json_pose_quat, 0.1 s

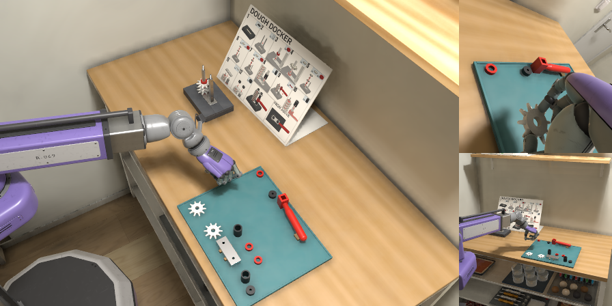R 578 -369 74, -1 -1 -100, 38 -93 1, 15, tips 17 23 104, 17 72 105, 6 34 78, -8 30 71, -18 31 63. Base. Camera 29 -940 1172, 45 44 -78, 70 -71 0
{"arm": {"position": [0.578, -0.369, 0.074], "rotation": [0.006, 0.981, 0.191, -0.005], "gripper": 0.015, "thumb": [0.017, 0.023, 0.104], "index": [0.017, 0.072, 0.105], "middle": [0.006, 0.034, 0.078], "ring": [-0.008, 0.030, 0.071], "little": [-0.018, 0.031, 0.063]}, "base": [0.000, 0.000, 0.000]}

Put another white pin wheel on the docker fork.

{"arm": {"position": [0.595, -0.341, 0.081], "rotation": [0.010, 0.967, 0.255, -0.002], "gripper": 0.000, "thumb": [0.017, 0.025, 0.104], "index": [0.017, 0.069, 0.104], "ring": [-0.009, 0.030, 0.069], "little": [-0.017, 0.031, 0.064]}}
